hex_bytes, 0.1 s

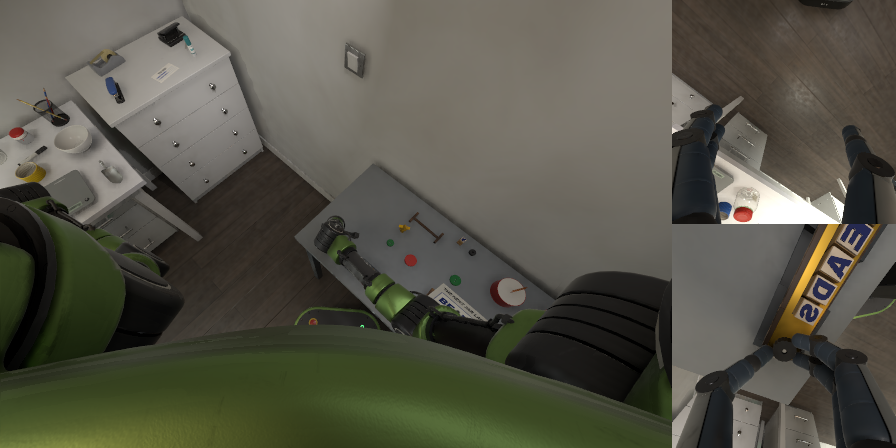R -3 961 337, 0 100 0, -20 0 -98, 20, tips 0 -20 145, 12 17 147, -12 16 146. L -720 767 215, 0 100 0, -8 0 -100, 126, tips 0 75 145, 12 -74 147, -12 -74 147. Base. Camera 1029, 0 92 39, 100 0 0

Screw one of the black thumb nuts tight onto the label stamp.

8028067FE817802A64FC18008147F08007F37FE8007F97F3800800800800800800000800800800800800800800800800800800800
